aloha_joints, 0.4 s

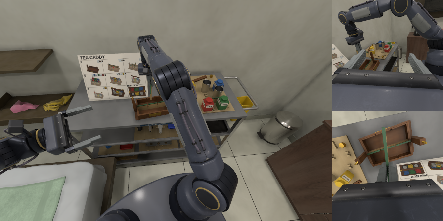R joints -24 55 -42 48 14 85 18, 624 -186 204, 0 0 -100, 38 93 0, 5. L joints -2 7 -18 121 68 83 38, 364 96 329, 11 -99 -7, -98 -9 -20, 110. Torso joints 523. Base. Camera 43 -29 691, 58 -25 -77, -39 -92 0
[-0.038, 0.121, -0.306, 2.112, 1.181, 1.449, 0.659, 1.00, -0.420, 0.954, -0.740, 0.833, 0.236, 1.478, 0.308, 0.04, 0.523, 0.000, 0.000, 0.000]

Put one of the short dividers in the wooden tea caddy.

[-0.038, 0.121, -0.306, 2.112, 1.181, 1.449, 0.658, 1.00, -0.412, 1.066, -0.660, 0.887, 0.226, 1.309, 0.163, 0.00, 0.523, 0.000, 0.000, 0.000]
